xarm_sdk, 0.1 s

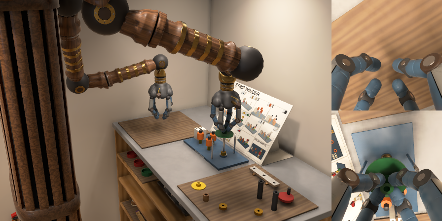R 682 5 160, 0 0 -100, -57 82 0, 14, tips 0 -17 177, 17 0 177, 0 17 177, -17 0 177. L 550 392 108, 0 0 -100, -97 -25 0, 33, tips 0 26 178, 27 0 179, 0 -26 178, -27 0 179. Base. Camera -222 -1219 826, 41 83 -36, 89 -45 -1
right.set_servo_cartesian([682.3, 5.1, 159.8, 179.9, 0.0, -145.4])
right.set_gripper_position(63)
right.move_thumb(0.0, -16.8, 177.4)
right.move_index(17.0, 0.0, 177.4)
right.move_middle(0.0, 17.2, 176.9)
right.move_ring(-16.9, 0.3, 177.0)
left.set_servo_cartesian([550.5, 392.3, 107.6, 179.9, 0.0, -75.5])
left.set_gripper_position(144)
left.move_thumb(0.0, 26.4, 178.4)
left.move_index(26.9, 0.1, 179.1)
left.move_middle(0.3, -26.4, 178.5)
left.move_ring(-26.8, -0.2, 178.7)
base.move(0.0, 0.0, 0.0)

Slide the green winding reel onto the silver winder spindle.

right.set_servo_cartesian([683.2, 3.9, 153.0, 179.9, 0.1, -145.4])
right.set_gripper_position(0)
right.move_thumb(0.0, -2.1, 168.7)
right.move_index(-5.0, 0.9, 164.3)
right.move_middle(-1.6, -2.9, 164.9)
right.move_ring(4.2, -1.4, 164.0)
left.set_servo_cartesian([550.6, 392.3, 107.5, 179.9, 0.0, -75.5])
left.move_thumb(0.0, 26.3, 178.4)
left.move_index(27.3, 0.1, 179.6)
left.move_middle(0.4, -26.3, 178.4)
left.move_ring(-26.2, -0.1, 178.6)
base.move(0.1, -0.1, 0.0)
